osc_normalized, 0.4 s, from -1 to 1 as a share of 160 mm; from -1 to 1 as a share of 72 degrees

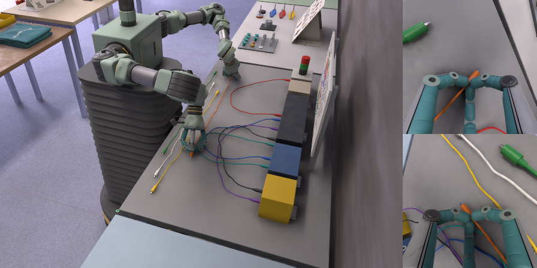R 383 -234 11, 13 -57 -81, -18 79 -59, 5, tips 0 -9 130, 10 5 133, -10 4 132. L 381 446 11, 7 58 -81, 10 80 59, 5, tips 0 10 131, 10 -5 133, -9 -5 132. Base. Camera 733 -1167 896, -25 74 -62, 95 32 1

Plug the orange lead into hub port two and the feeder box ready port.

[-0.005, 0.111, 0.321, 0.000, 0.001, 0.174, 1.00, 0.000, 0.016, -0.010, -0.020, -0.012, -0.017, 0.014, -0.009, -0.015, 0.014, -0.108, 0.322, 0.004, 0.004, -0.168, 1.00, 0.000, -0.017, -0.007, -0.012, 0.010, -0.011, 0.014, 0.013, -0.009, 0.000, 0.000, 0.000]
